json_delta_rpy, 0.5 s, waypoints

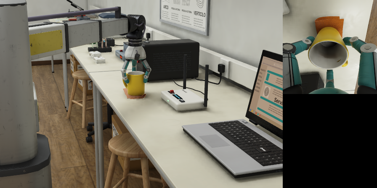R 591 -572 73, 0 1 -100, 64 77 0, 71, tips 0 -47 146, 36 21 146, -36 21 147. Camera -1129 -104 510, 92 -27 -27, -28 -96 0

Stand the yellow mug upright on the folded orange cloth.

{"arm": {"position": {"x": 0.1, "y": -0.1, "z": -1.2}, "grip": 0.53, "thumb": {"thumb_x": 0.0, "thumb_y": -3.1, "thumb_z": 0.0}, "index": {"index_x": 2.0, "index_y": 1.1, "index_z": 0.1}, "middle": {"middle_x": -2.0, "middle_y": 1.1, "middle_z": 0.1}}}
